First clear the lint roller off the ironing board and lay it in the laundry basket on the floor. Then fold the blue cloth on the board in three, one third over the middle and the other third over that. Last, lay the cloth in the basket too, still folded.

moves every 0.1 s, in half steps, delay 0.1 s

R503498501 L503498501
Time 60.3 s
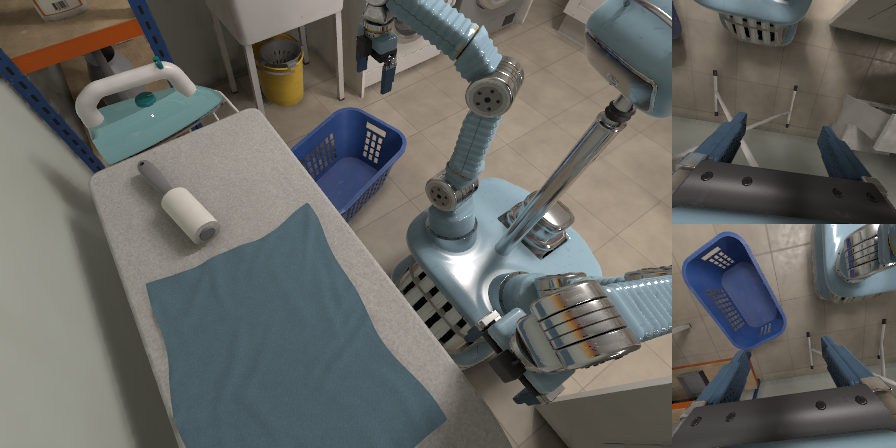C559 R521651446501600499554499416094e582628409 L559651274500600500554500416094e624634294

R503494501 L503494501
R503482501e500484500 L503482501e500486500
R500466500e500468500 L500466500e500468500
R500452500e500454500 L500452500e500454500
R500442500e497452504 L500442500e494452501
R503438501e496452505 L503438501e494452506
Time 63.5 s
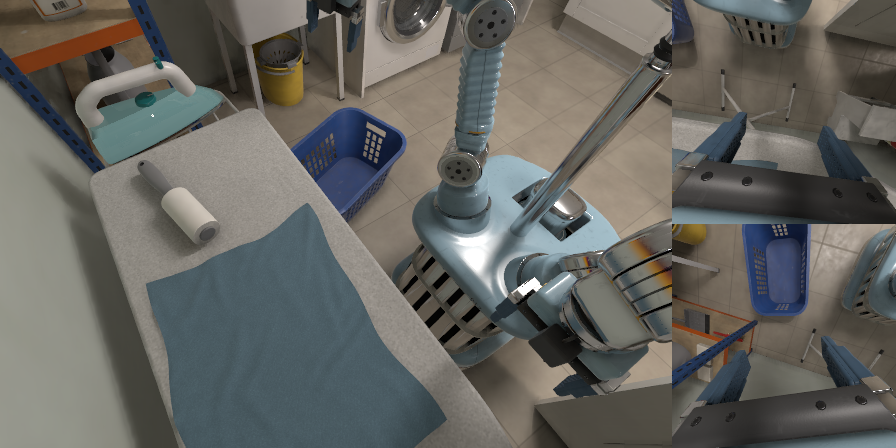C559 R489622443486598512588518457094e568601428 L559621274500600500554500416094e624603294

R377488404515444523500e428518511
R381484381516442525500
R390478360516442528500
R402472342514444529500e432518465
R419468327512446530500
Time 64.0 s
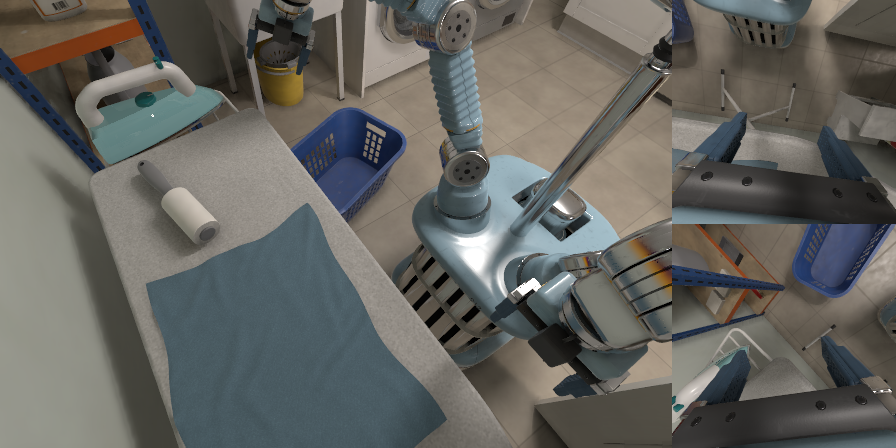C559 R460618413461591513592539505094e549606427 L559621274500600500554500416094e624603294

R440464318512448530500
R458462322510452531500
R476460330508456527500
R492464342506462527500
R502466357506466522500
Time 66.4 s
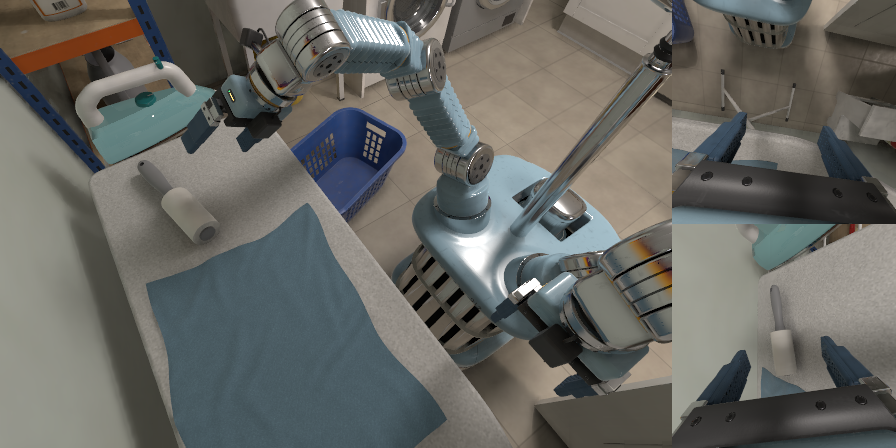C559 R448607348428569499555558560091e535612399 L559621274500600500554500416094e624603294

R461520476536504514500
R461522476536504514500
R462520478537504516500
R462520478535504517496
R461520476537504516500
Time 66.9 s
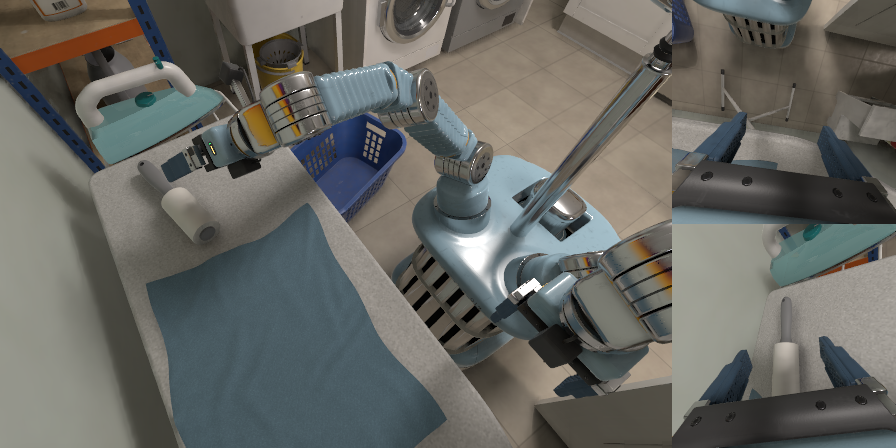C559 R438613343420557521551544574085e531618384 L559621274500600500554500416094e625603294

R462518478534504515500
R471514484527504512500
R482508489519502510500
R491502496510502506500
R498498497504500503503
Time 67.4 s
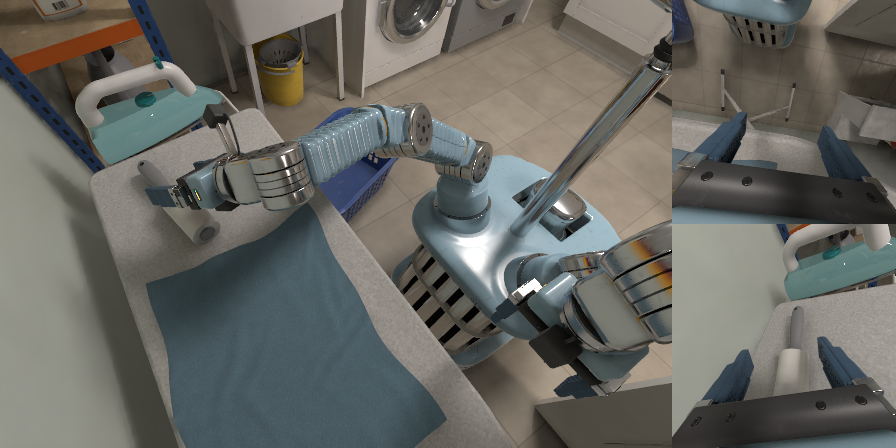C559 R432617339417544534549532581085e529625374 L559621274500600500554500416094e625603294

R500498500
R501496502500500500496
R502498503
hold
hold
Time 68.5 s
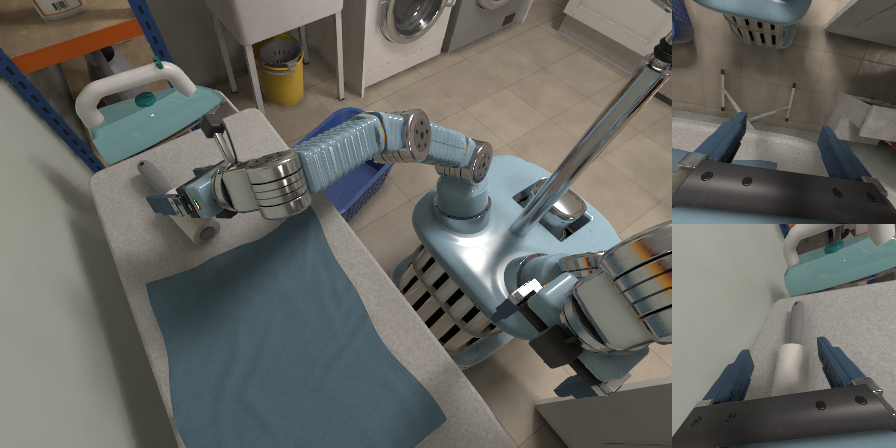C559 R431622337419548533550528582084e527627372 L559621274500600500554500416094e625603294

R499544487500498484500
R502532492500498488500
R502524492500498491500
hold
hold
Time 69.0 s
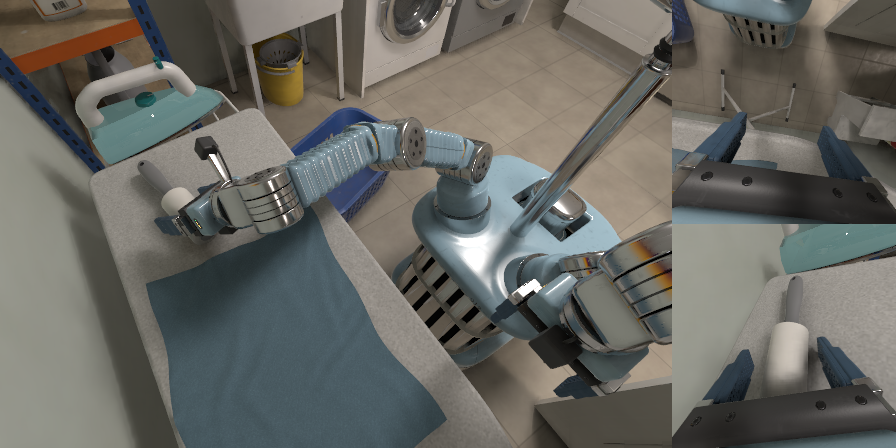C559 R431631334423556531551524583084e526630370 L559621274500600500554500416094e625603294

hold
R502498503500500500493
hold
R501498502500500500493
hold
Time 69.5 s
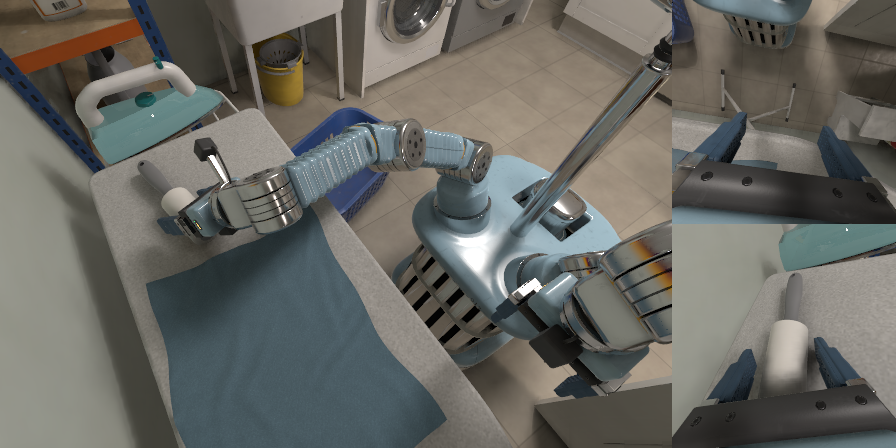C559 R431631334423556531551523583071e526630370 L559621274500600500554500416094e625603294

R503496501500500500493
hold
R503498501500500500493
R501498502
R501500502500500500493
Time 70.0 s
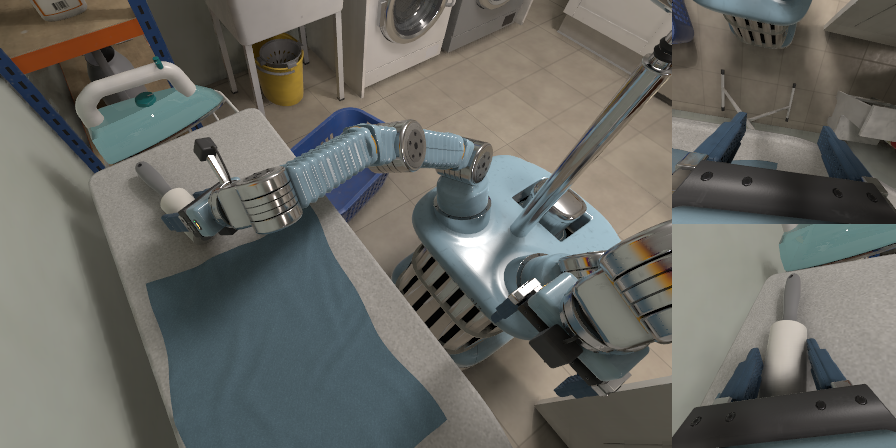C559 R431631334423556531551523583058e526630370 L559621274500600500554500416094e625603294

hold
R501500502500500500493
hold
R501500502500498500493
hold
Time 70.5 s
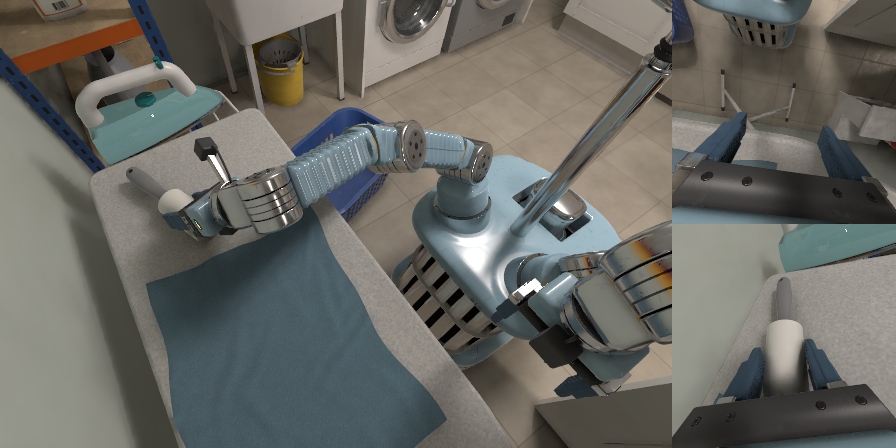C559 R431630334423556531551524583053e526630370 L559621274500600500554500416094e625603294

hold
hold
R512480509 L509498504499500503500
R528458517502500499500 L518498508496500505500
R553436532502502499500 L531496510495500507500
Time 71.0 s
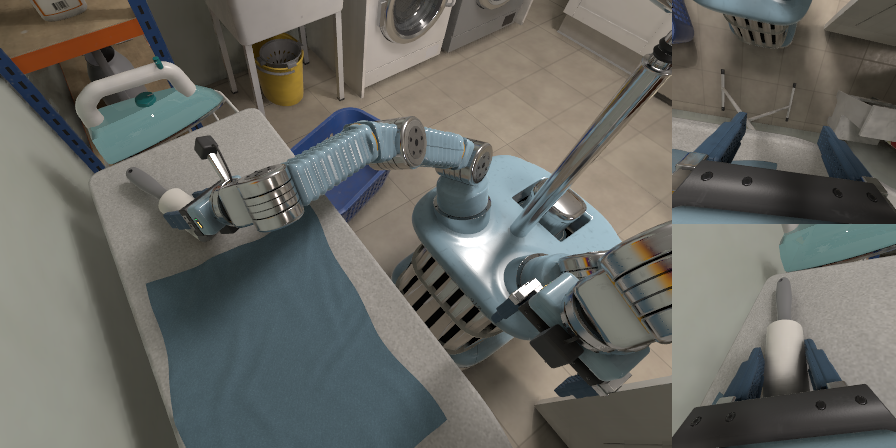C559 R433627335423556531550523583053e527628372 L561621274499600499554500416094e628603295

R571434545505502497500 L536494512494500510500
R583446566509502495500 L539496512494500510500
R588464579514502492500 L540496514492500511500
R585480590516504488500 L537496513492500511500
R582486589516504488500 L537496513494500510500
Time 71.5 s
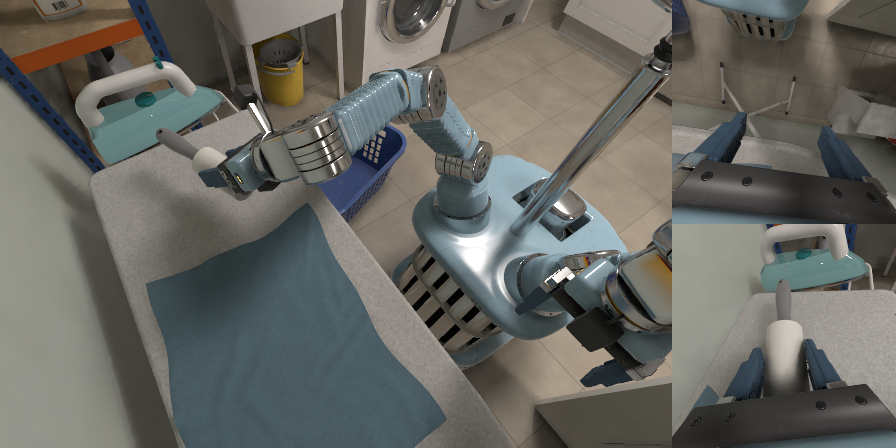C559 R452617351426556537552513584053e538612392 L570621277490599494554500416094e643602297

R579490591516506488500 L536496512494500510500
R577492597516508488500 L536496512494500510500
R570496601513516490500 L531496510493500508500
R561502605508526493500 L523498508496500505500
R548510611503534496500
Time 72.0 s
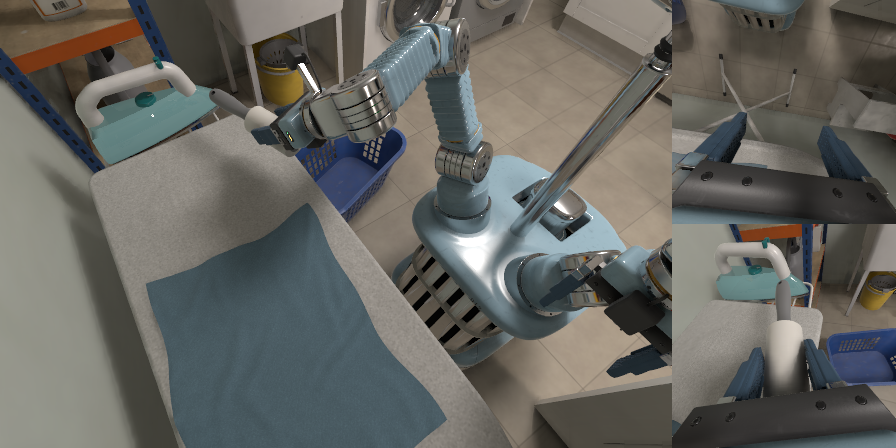C559 R470616374435557551561500579052e549604410 L578621279483598489554500416094e655603298

R537516615501536497500 L504498503
R525520622500536500500
R518524618500536500500
R514528618500534500500
R515530620500534500500
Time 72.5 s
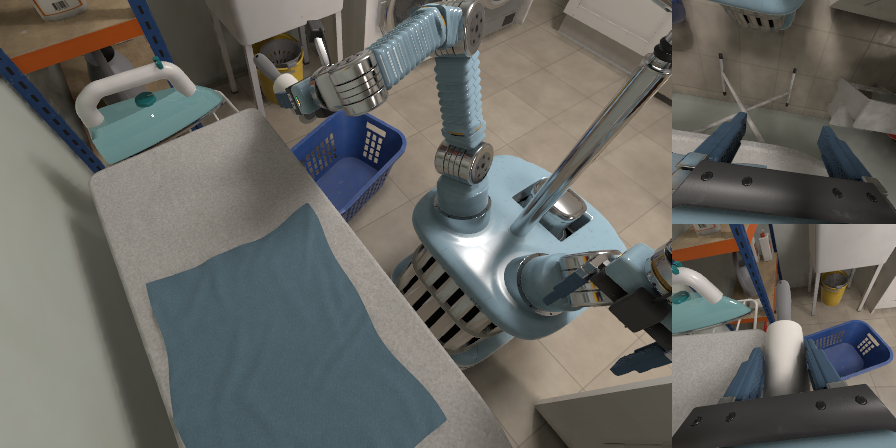C559 R477622402453557567582499558053e556603422 L578621279483598489554500416094e656604298

R515530620500534500500
R516530615500534500500
R514530611500534500500
R517528612499534503500
R519530616501536506500
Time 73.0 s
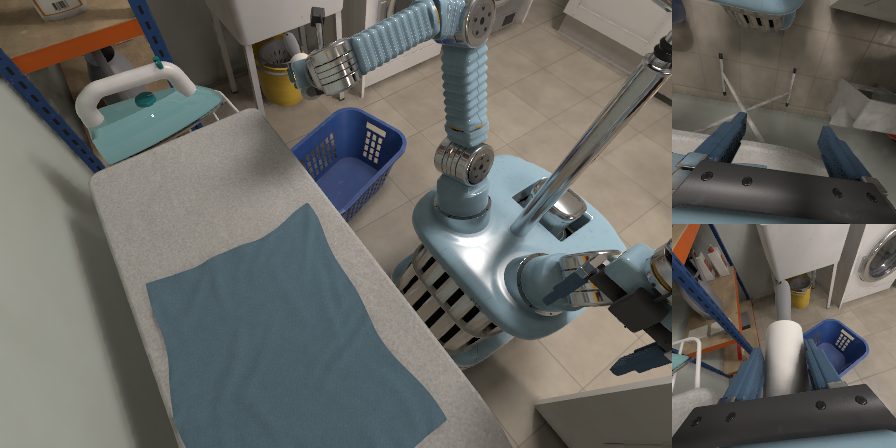C559 R480630431474557578595500532053e562603430 L578621280483598489554500416094e656603298

R523534615502534508500
R523538611502534508500
R526540607500534509500
R526542607500534509500
R524544608502534508500
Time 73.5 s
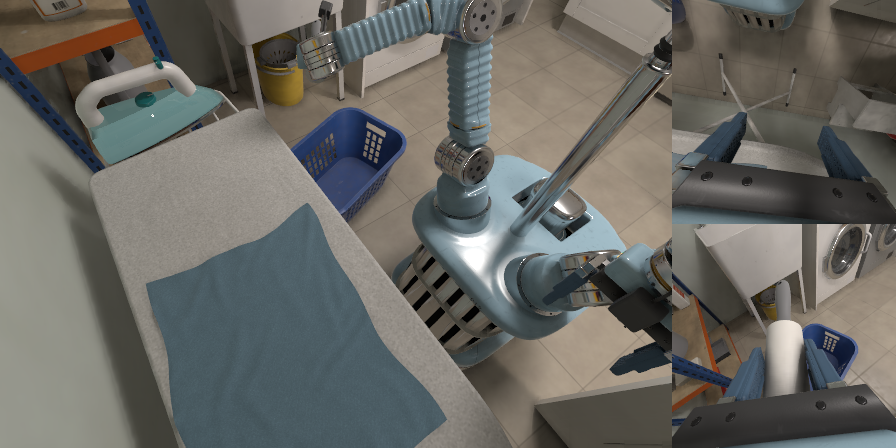C559 R486641458494555583600507503053e566603434 L578621280483598489554500416094e655603298

R523548606502534508500
R523552602502534508500
R523550599502534508500
R523548599502534508500 L503496501
R522550597501532511500
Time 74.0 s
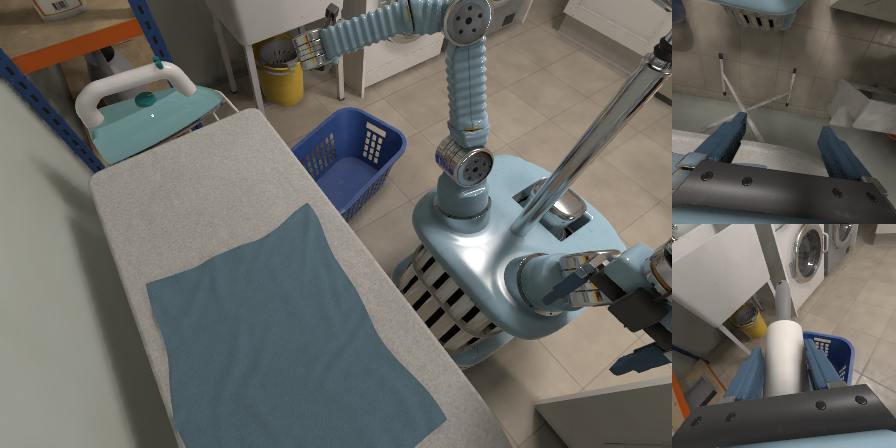C559 R492654484516554583595513473053e561604434 L578621280483598489554500416094e655603298

R522556597501532511500
R522558596502532508500
R520558592502532508500
R520558592502534508500
R519556588500532509500
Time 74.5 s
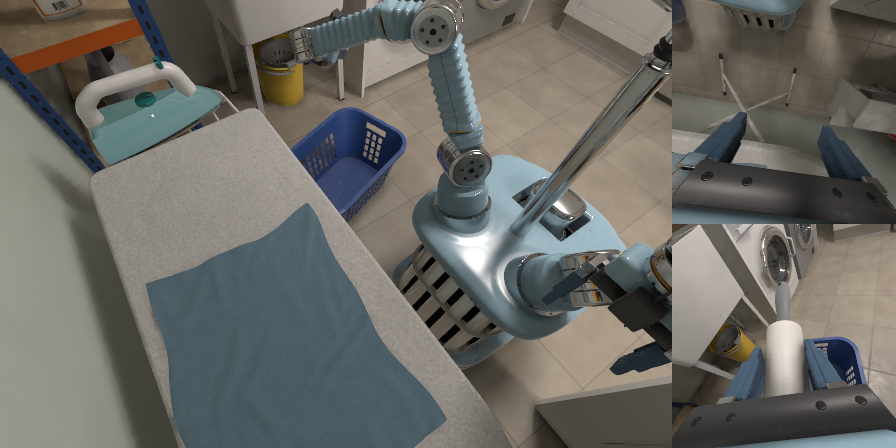C559 R497669508535555576583520447052e547610434 L578621280483598489554500416094e655603298

R514546570502524508500
R510534550501516506500
R505518525502508503500
hold
R500496500500500500500
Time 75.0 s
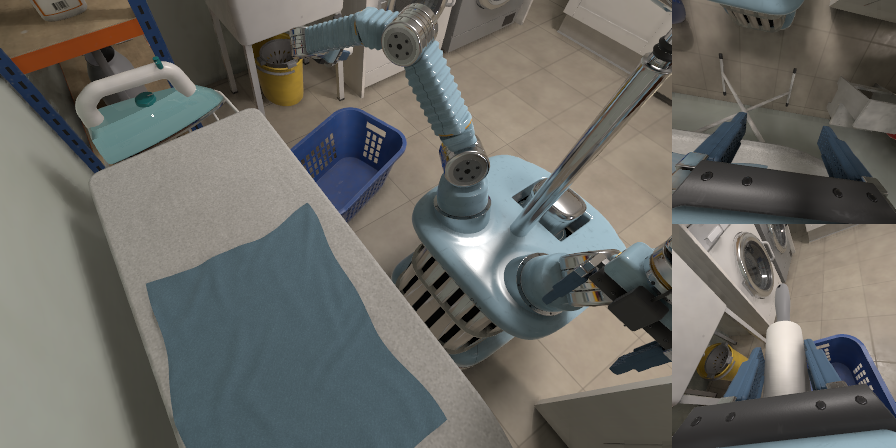C559 R499677519543555571574524437052e538615436 L578621280483598489554500416094e655603298

hold
hold
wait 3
R503494496 L506496499
hold
hold
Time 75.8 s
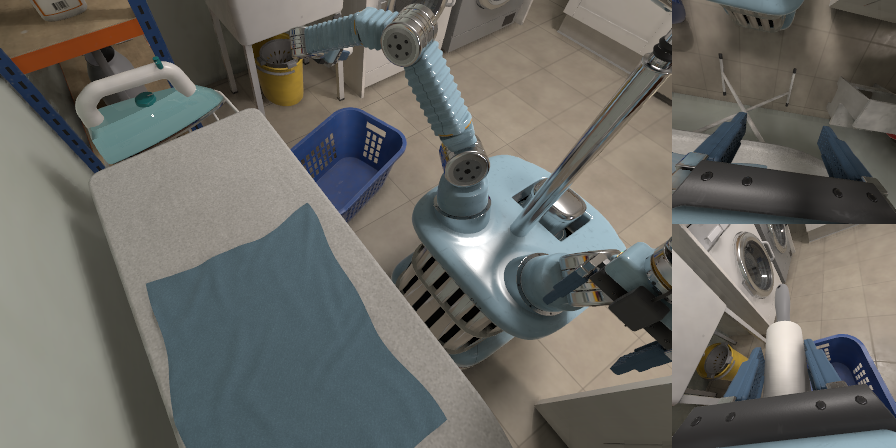C559 R499677518543556571574523437052e538615436 L578620280483598489554500416094e656604299

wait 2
R502502499e501506506 L502502499
R502510499e503514505 L502510499e500514500
R503520501e502526503 L502522499e500526500
R502528499e500536500 L503532501e502536499
R502538499e500542500 L504540500e502544499
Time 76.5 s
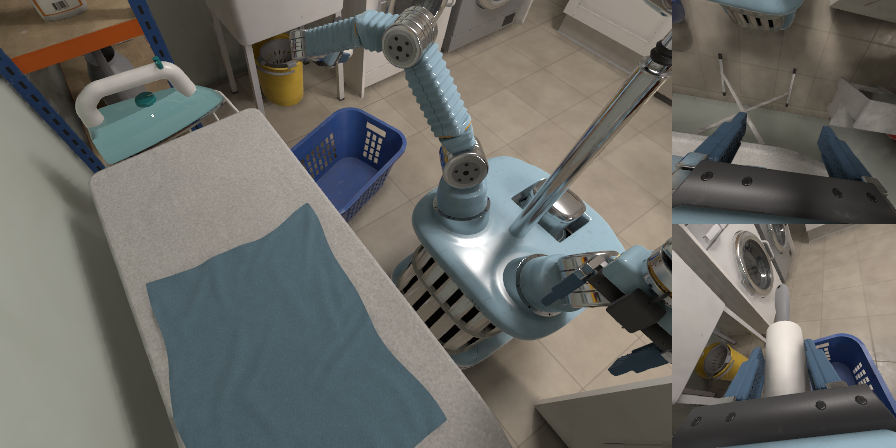C559 R499680519543556571574523437052e538620437 L578624280483598489554500416094e656608298

R502546499e498548501 L504548500e504546500
R502552499e496550500 L503554498e505548502
R502550499e496548500 L502552499e504546500
R502546499e498546501 L502546499e503546501
R502542499e500546500 L503544501e500546500
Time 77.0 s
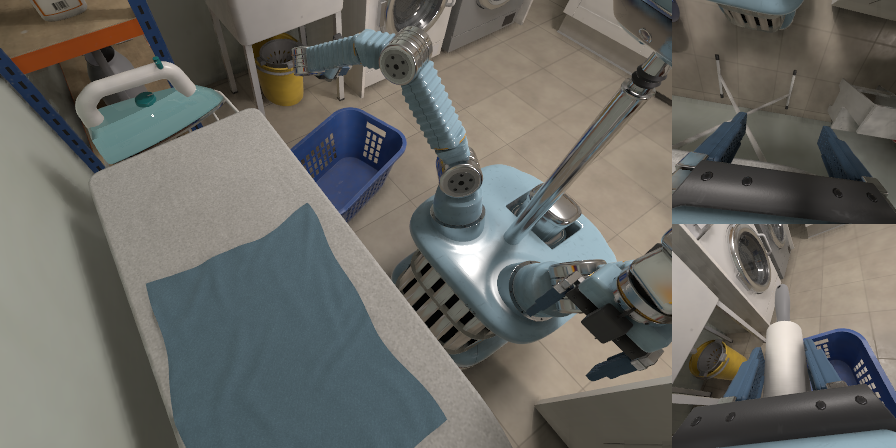C559 R499693518543556571574523437052e538631437 L578637280483598489554500416094e657619298

R502542499e500546500 L503542501e500546500
R502540499e500546500 L502542499e500546500
R503542501e500546500 L502544499e500546500
R503538501e500546500 L502542499e500546500
R502542499e500546500 L503544501e500546500
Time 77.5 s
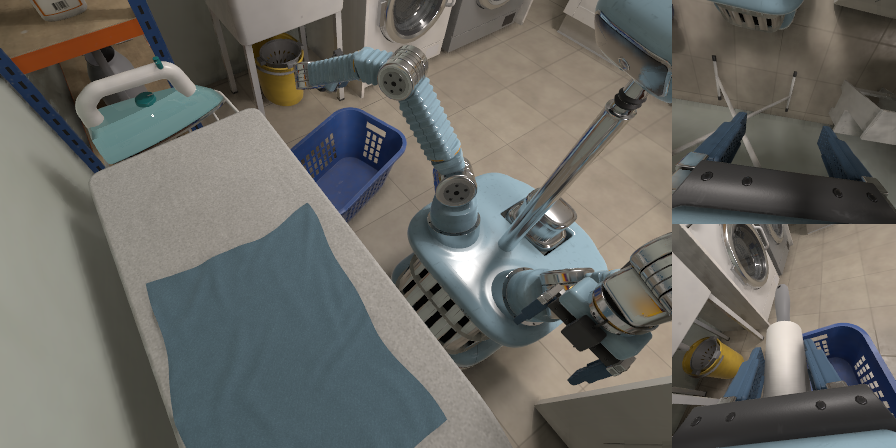C559 R499704519543556571574523437052e538643437 L578648280483598489554500416094e657631298

R502540499e500546500 L502542499e500546500
R502542499e498546501 L502544499e500546500
R502540499e500546500 L503542498e500546500
R500540500e500546500 L503542501e500546500
R500540500e500546500 L503542501e500546500
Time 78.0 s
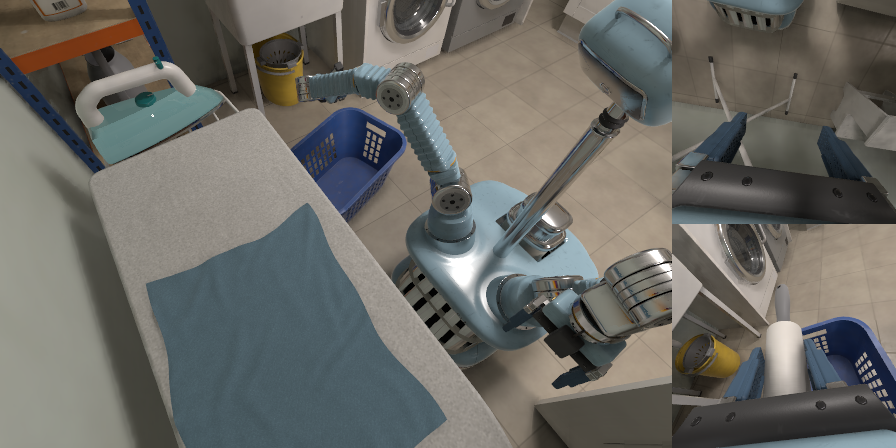C559 R499716518543556571574523437052e538654437 L578659280483598489554500416094e657642298

R502542499e500546500 L502544499e500546500
R502540499e500546500 L502542499e500546500
R503540501e499546498 L502542499e500546500
R503540501e499546498 L503542501e500546500
R502544499e500548500 L502546499e503546501
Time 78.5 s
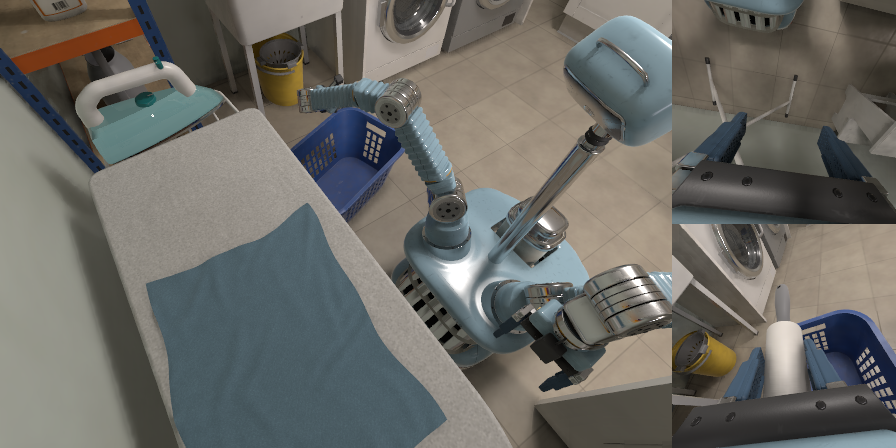C559 R499727519543556571574523437052e538665437 L578670280483598489554500416094e656653298

R502540499e500546500 L502542499e500546500
R502540499e500546500 L502542499e500546500
R500534500e502544499 L503536501e497546499
R500526500e503540501 L503528501e496542500
R502516499e503528501 L502518499e496530500
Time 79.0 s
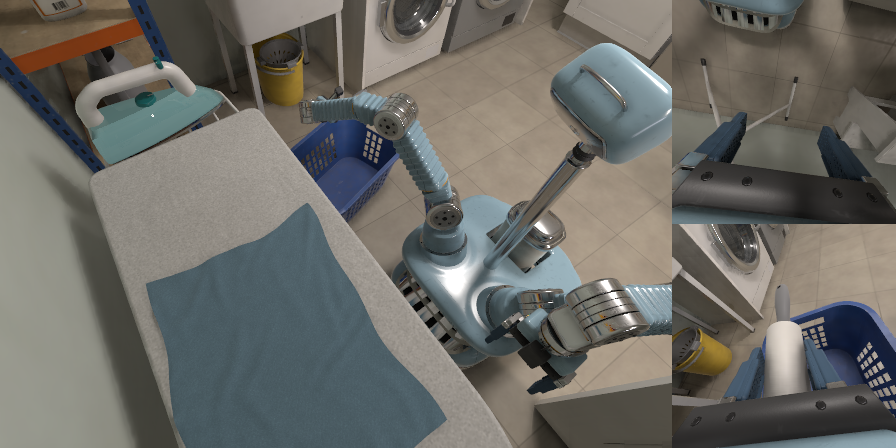C559 R499737518543556571574523437052e538676437 L578681280483598489554500416094e656664298

R502506499
L502502499
hold
hold
hold
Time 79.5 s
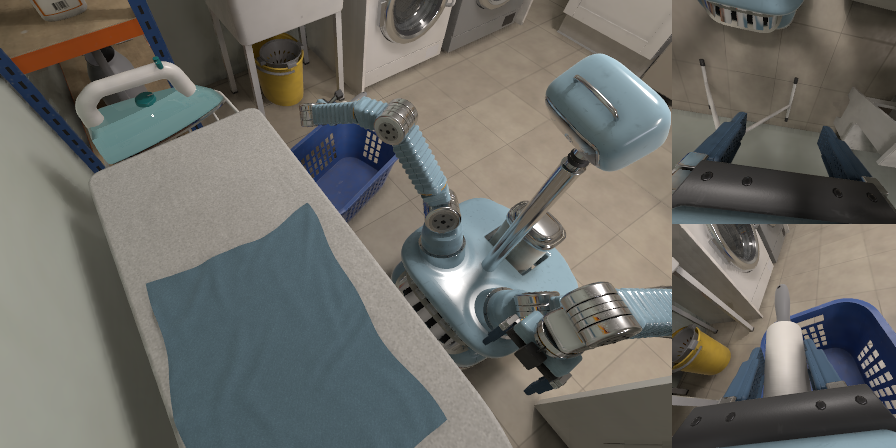C559 R499739518543556571574523437052e538678437 L578683280483598489554500416094e656666298

R500520500
R498546501
R496578505
R494596506
R492610507
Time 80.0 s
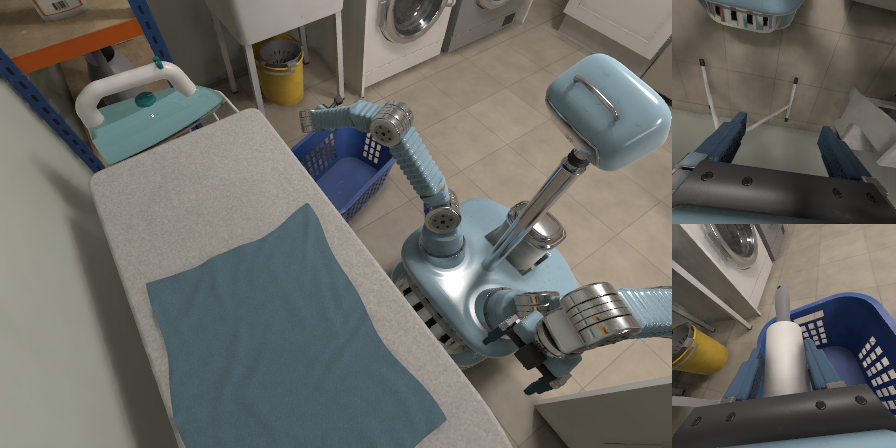C559 R498750519543555571574523437052e532682438 L578683280483598489554500416094e656666298

R492612507
R492610507501500502500
R497608506
R497606504
R498606505
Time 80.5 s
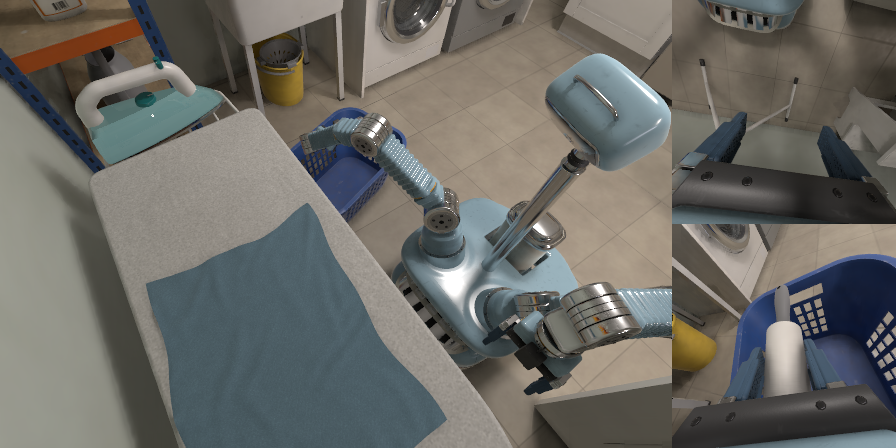C559 R497779521543555571574524437052e519697440 L578683280483598489554500416094e656666298

R497606506
R497610506
R495612507
R493610508
R494610510500500500492
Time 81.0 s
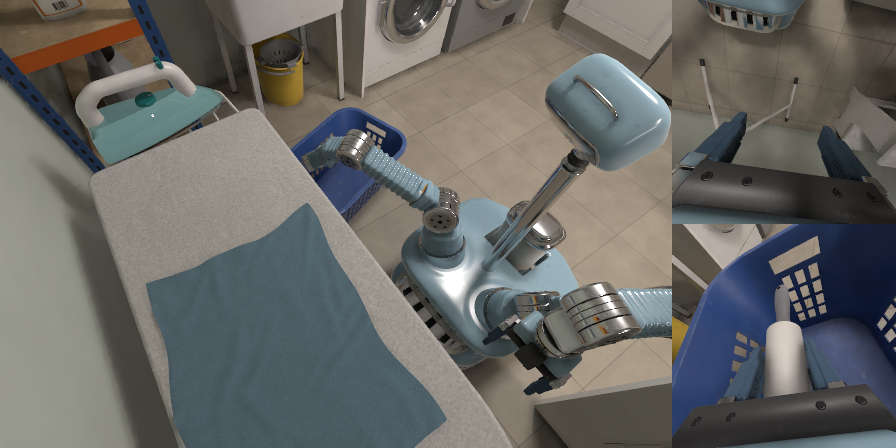C559 R496807523543555571574524437052e508717443 L578683280483598489554500416094e656666298

R496608509
R497588506
R497562502
R497528499
hold
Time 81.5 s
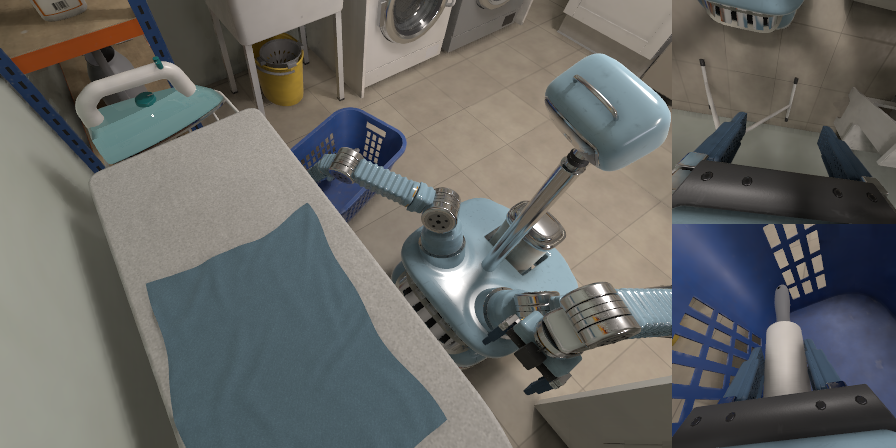C559 R495829524544555571574524436052e504735445 L578683280483598489554500416094e656666298

R500496500
hold
R500496500
R500502500
R499512498
R498524497
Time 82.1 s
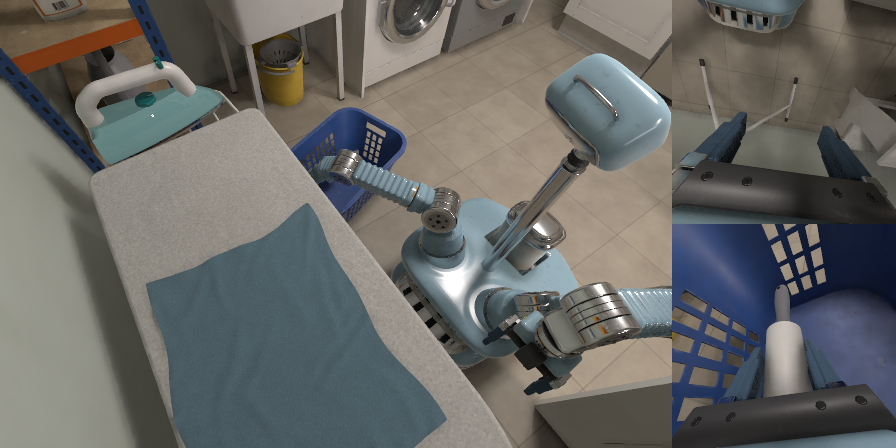C559 R495831524544555571574524437052e504736445 L578683280483598489554500416094e656666298

R498536497
R498544497
R497546495e504540507
R497544495e504542507
R500546496
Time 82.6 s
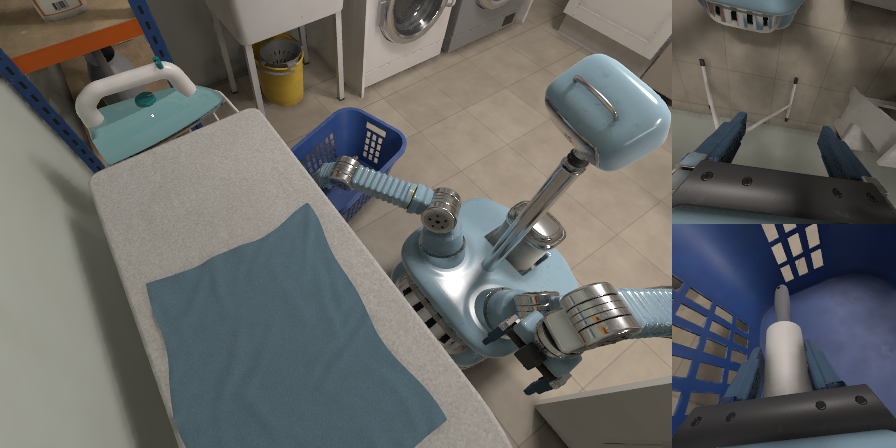C559 R494842523544555571574524437052e504746446 L578683280483598489554500416094e656666298

R498540497
R501532497
R499516498
R499506498
hold
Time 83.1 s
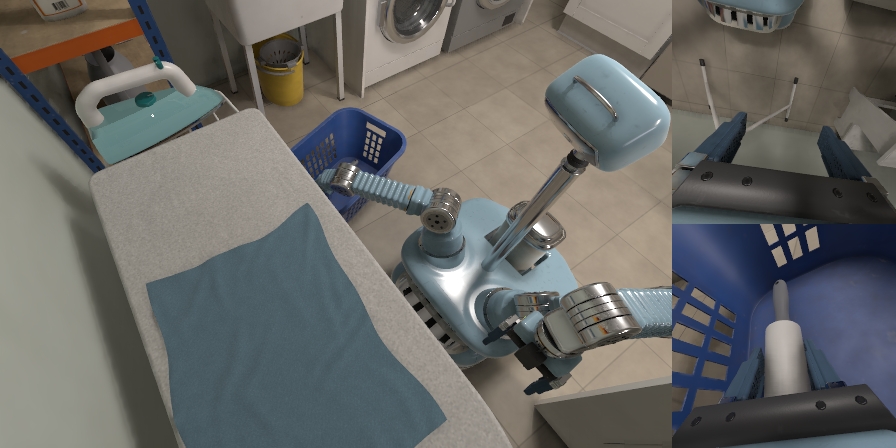C559 R494849523544555571574524437051e505754446 L578683280483598489554500416094e656666298

hold
R499500498498498501519
R497494499
R496474497
R499444498
R502410495
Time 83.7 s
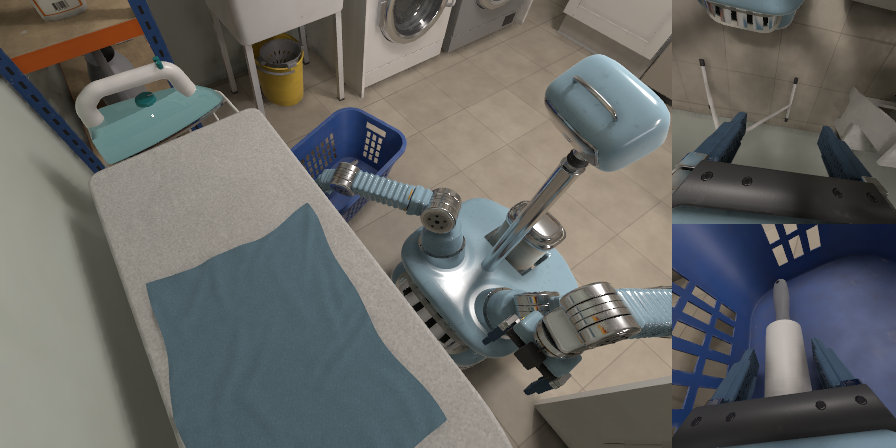C559 R493847522543555571574524437070e504749446 L578683280483598489554500416094e655666298

R505388493
R505376488498498501500
R509378488497494499500
R510376485496492497500
R508380486495490496500
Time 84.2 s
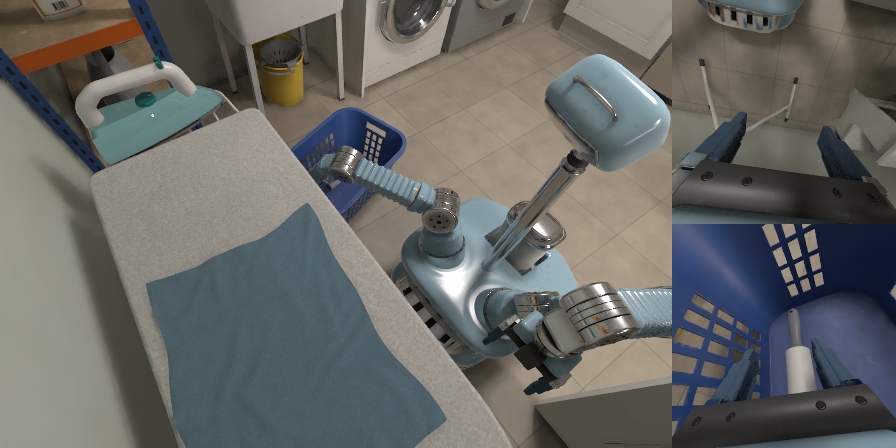C559 R495820520540556572576523439070e506721442 L578683280483598489554500416094e655666298

R506382485495490496500
R506384485495490496500
R506382483495490496500
R508380482495490496500
R508380482496490497500
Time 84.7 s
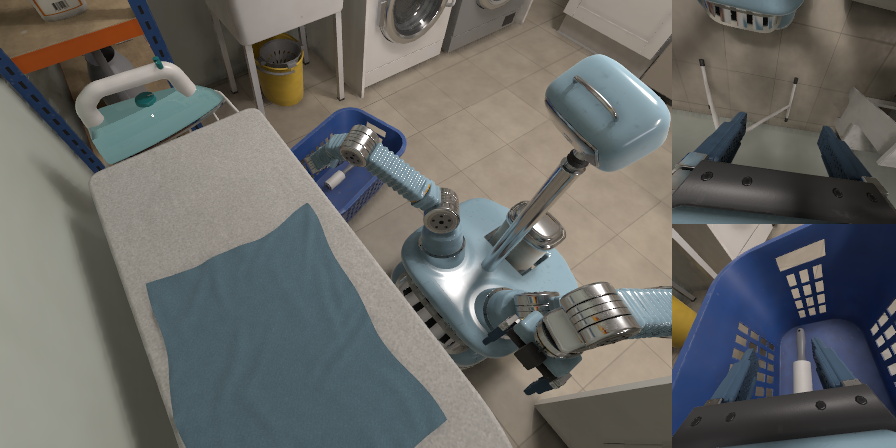C559 R496792516535558573582518446070e519696438 L578683280483598489554500416094e655666298

R505382481496492497500
R506382483496492497500
R506384483495490496500
R507406487496492497500
R504434491496494497500
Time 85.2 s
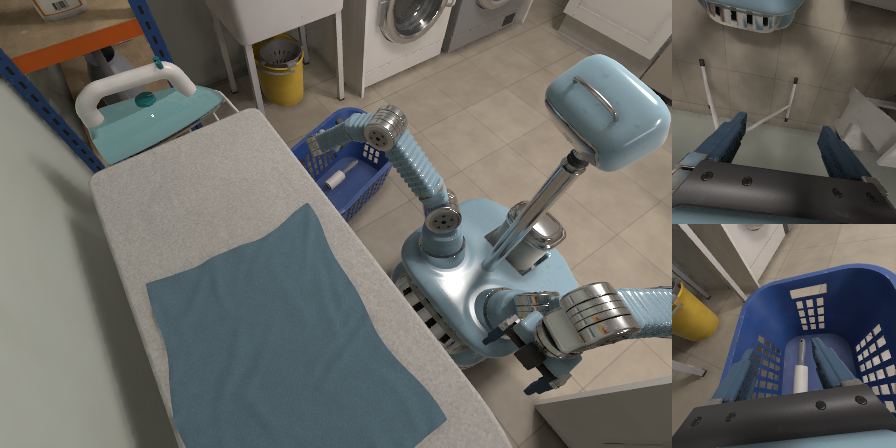C559 R498763511530561574587514453070e537678436 L578683280483598489554500416094e655666298

R503464496
hold
hold
hold
hold
hold
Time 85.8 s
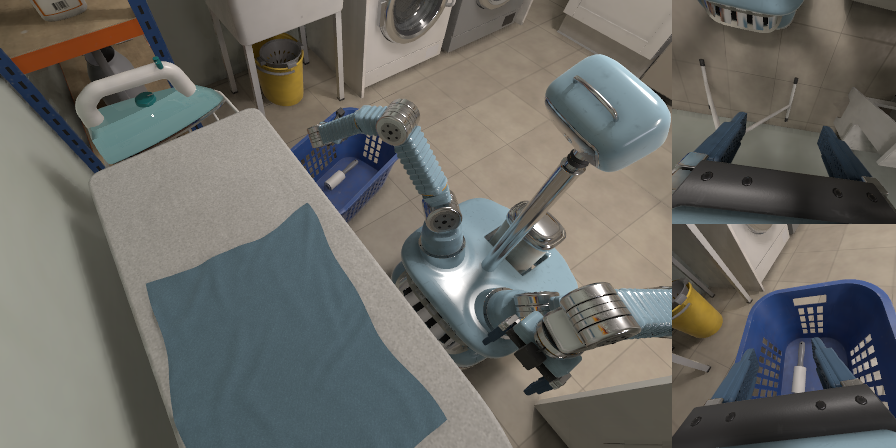C559 R498757511530561573588513454070e539677436 L578683280483598489554500416094e655666298

R500492500e500494504 L502492499e503494501
R500484500e500486504 L502484499e502486499
R501472502e499474503 L502474499e502474499
R500464500e500466500 L502466499e503466501
R502454499e500458500 L503454501e501458502
R502444499e504452500 L503446501e497454499
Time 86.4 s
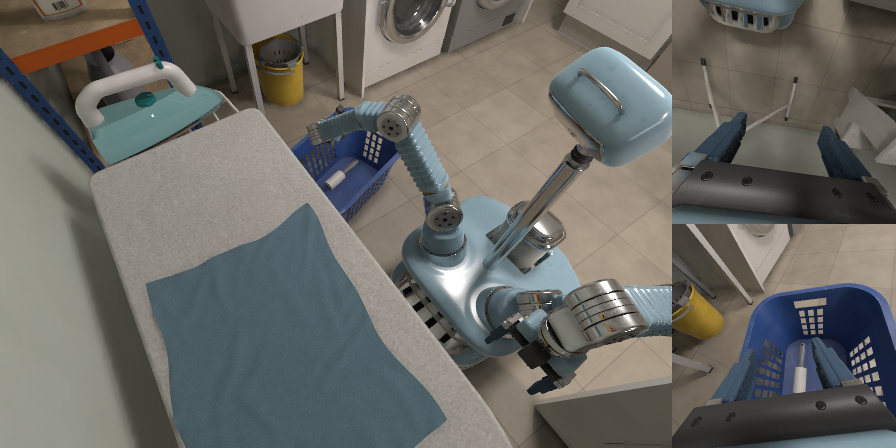C559 R498752511530561573588513454070e540670436 L578677280483598489554500416094e656660298

R502438499e504450500 L502440499e495452498
R500442500e504452500 L502444499e496452500
R500448500e500454500 L502450499e498454501
R503452501e500456500 L502454499e500456500
R503454501e500456500 L500456500e502456499
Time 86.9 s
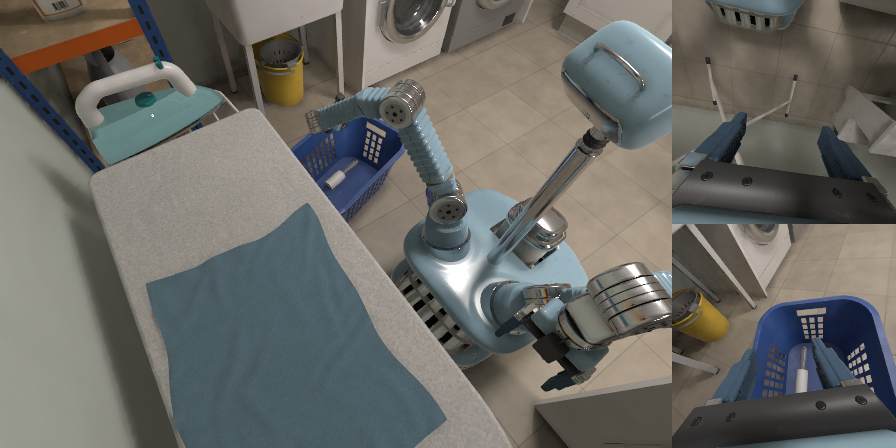C559 R498739511530561573588513454070e540658436 L578664279483598489554500416094e655648298

R503452501e500456500 L501454502e502456499
R500450500e500454500 L503450501e500454500
R500450500e499454498 L503450498e501454502
R502450499e500454500 L502452499e500454500
R502454499e500456500 L502456499e502456499
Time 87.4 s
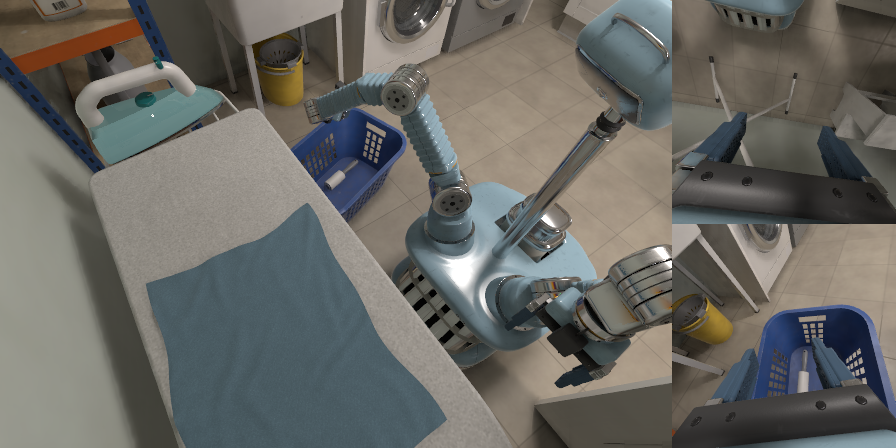C559 R498728511530561573588513454070e540647436 L578653279483598489555500416094e655637298

R502450499e500454500 L503452501e500456500
R502452499e497456499 L502454499e503454501
R502452499e500454500 L502452499e500454500
R500452500e498456501 L502452499e500454500
R501450502e500456500 L503452501e500454500
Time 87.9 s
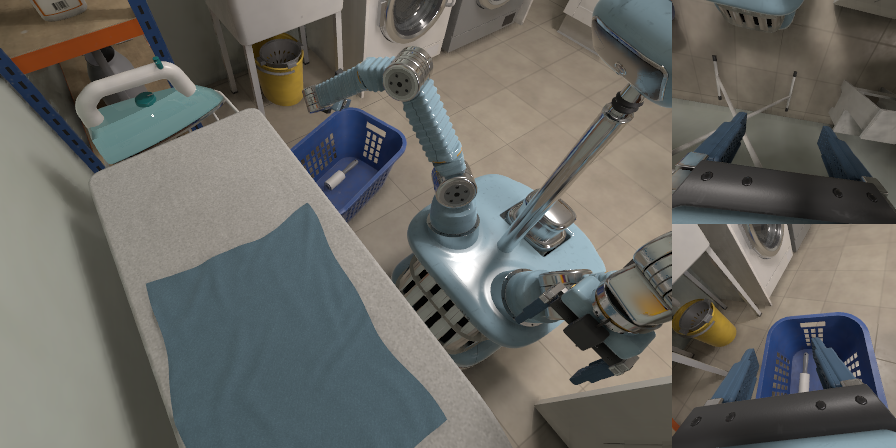C559 R498717511530561573588513454070e540636436 L578642280483598489554500416094e655625298

R503450501e500454500 L503454501e503454501
R502452499e500454500 L502452499e502454499
R502452499e500454500 L502452499e502454499
R502450499e499454498 L502450499e500454500
R503450501e500454500 L503452501e501454502
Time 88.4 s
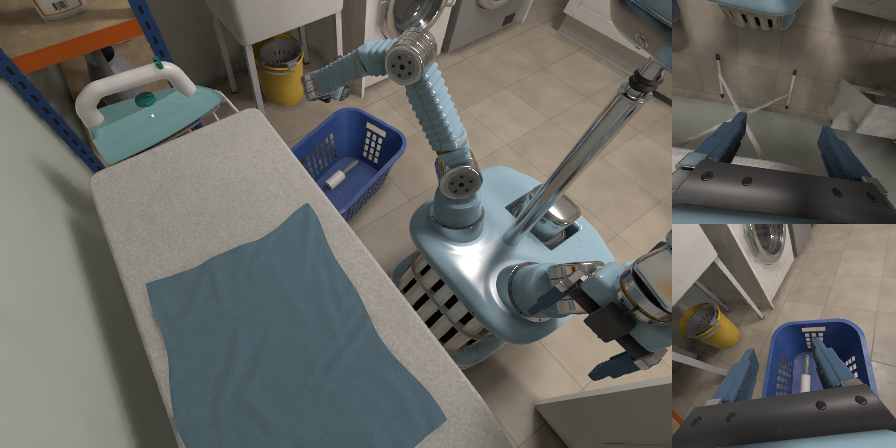C559 R498705511530561573588513454070e540624436 L578631280483598489554500416094e655614298

R500452500e498454501 L503452501e503454501
R500458500e496456500 L502460499e504454500
R502466499e493460499 L502466499e507458501
R503476501e496474500 L503478498e505472502
R503486501
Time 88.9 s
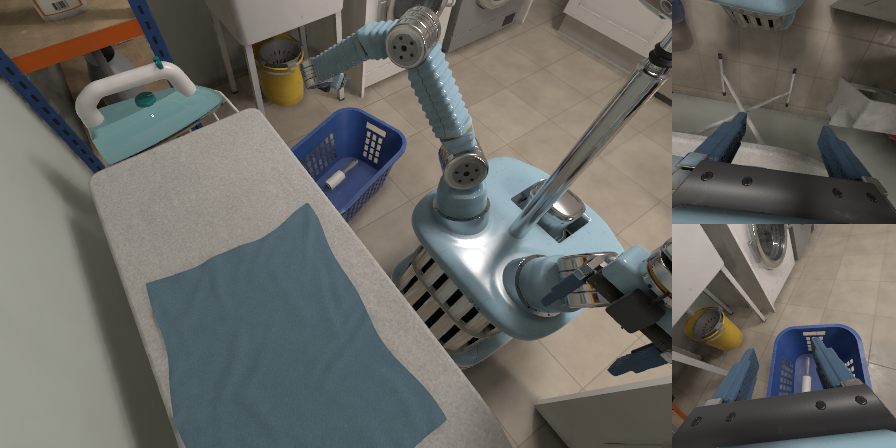C559 R498696511530561573588513454070e539614436 L578621280483598489554500416094e656604298

L503494501
hold
hold
hold
R494488494500504509500 L496498500502496503500
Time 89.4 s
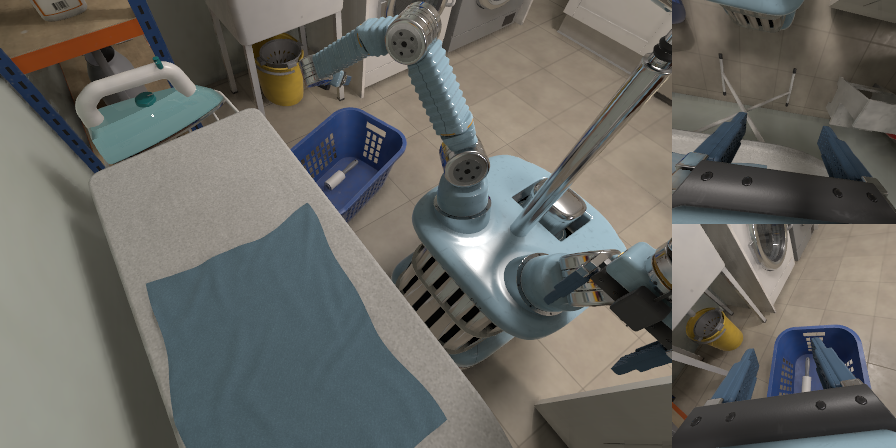C559 R498695511530561573588513454070e540614436 L578620280483598489554500416094e656604298

R486478487502508520503 L486498503503492505497
R477466479502512529500 L476498506507486508500
R474460473501516534495 L472498511509484509496
R473456472500518537500 L471500509509482509500
R474454471498518538500 L469500510509482509500
